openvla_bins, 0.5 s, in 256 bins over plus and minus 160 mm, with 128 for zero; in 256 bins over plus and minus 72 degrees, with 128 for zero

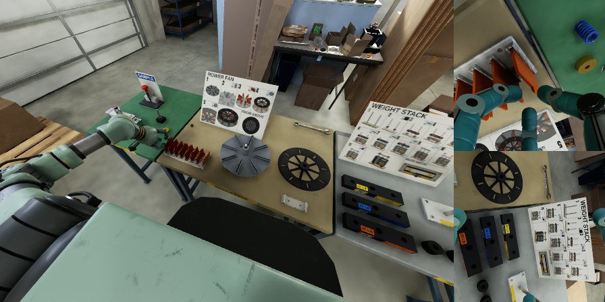R 548 33 267, -4 -8 100, 85 -53 -1, 142, tips 0 -82 147, 71 41 147, -71 41 147. L -330 -54 777, 21 13 97, -92 -31 24, 21, tips 0 19 147, 16 -9 146, -16 -9 146. Base. Head 19 52. Camera 677, 0 -61 -79

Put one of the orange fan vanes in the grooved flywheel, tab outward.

128 128 128 128 128 128 255 128 128 128 128 128 128 128 128 128 132 129 140 129 128 128 38 128 128 128 128 128 128 128 128 128 128 128 128 128 128
